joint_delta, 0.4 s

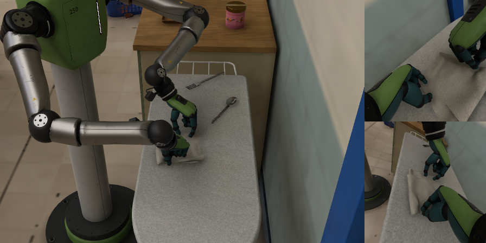R joints 57 33 -58 71 94 -82 -63, 565 -166 894, -11 -6 -99, -5 100 -5, 0, tips 10 43 124, 17 49 125, 7 45 62, -10 43 56, -22 42 51. L joints 74 17 -98 101 31 -84 110, 535 -25 895, 9 -13 -99, -96 -26 -5, 16, tips 15 -25 124, 16 -69 125, 6 -44 74, -10 -40 66, -21 -39 60. Camera 1206 -1059 1924, -43 65 -62, 84 54 -1

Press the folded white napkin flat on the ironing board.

R499500499499500500499500t507517494i503484493m500500500r500500500l500500500 L499500500492498505496512t501510500i499494500m500500499r500500500l500500500
